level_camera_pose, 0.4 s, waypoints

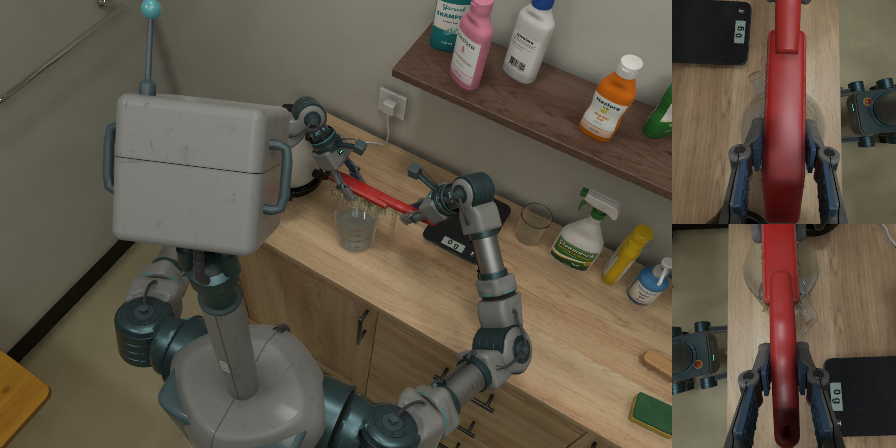R 181 1177 799, -46 83 31, 54 -1 84, 21. L 53 1189 881, 48 82 -31, -54 0 -84, 34. Base. Camera 1400, 1 84 55, 100 -1 0
R545794450454583531554499584021 L513797470548582469446500416034 B500500500

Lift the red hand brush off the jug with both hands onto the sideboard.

R556780440454583531554499584000 L524783460547582469445500416025
